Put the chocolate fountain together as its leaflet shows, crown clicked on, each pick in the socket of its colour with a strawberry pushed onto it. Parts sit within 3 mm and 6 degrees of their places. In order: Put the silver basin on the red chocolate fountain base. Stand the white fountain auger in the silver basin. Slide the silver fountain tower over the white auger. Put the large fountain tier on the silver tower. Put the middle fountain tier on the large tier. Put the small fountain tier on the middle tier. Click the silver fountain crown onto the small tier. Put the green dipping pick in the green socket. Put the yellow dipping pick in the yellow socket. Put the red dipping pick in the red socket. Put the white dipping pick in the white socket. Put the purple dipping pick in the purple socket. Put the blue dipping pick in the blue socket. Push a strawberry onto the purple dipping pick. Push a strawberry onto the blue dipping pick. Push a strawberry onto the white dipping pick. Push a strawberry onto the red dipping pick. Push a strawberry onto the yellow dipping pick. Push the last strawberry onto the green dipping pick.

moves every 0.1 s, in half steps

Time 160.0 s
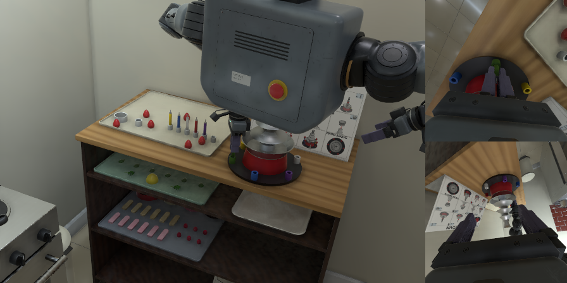C528 R628651550442564550435500424094e676555457 L528700596500600500489500599011e470592621

L500508500500498498521
L500504500
hold
hold
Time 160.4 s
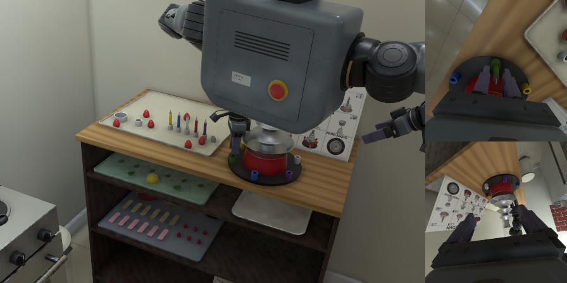C528 R628651550442564550435500424094e676555457 L528701596500600500488500599032e469592621

hold
hold
hold
L498488500
L498474500
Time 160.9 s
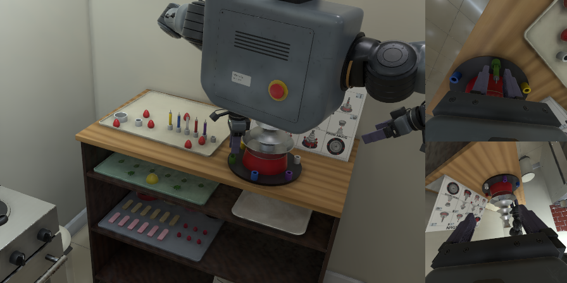C528 R628651550442564550435500424094e676555457 L528700596500600500488500599032e469592621

L496460501e493476502
L491450504500502500500
L475448519500504500500
L458454537500508500500
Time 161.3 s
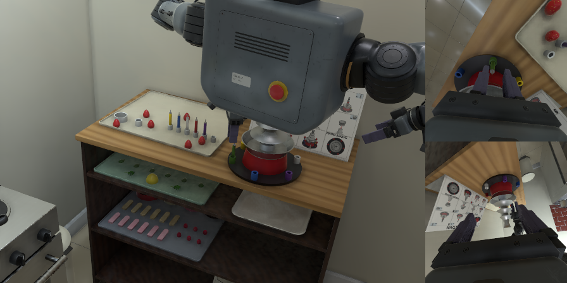C528 R628651550442564550435500424094e676555457 L524688599501600500490500600032e463586620

L447472551500512502500
L445492557500514502500
L445500559500516500500
L441500556500516500500
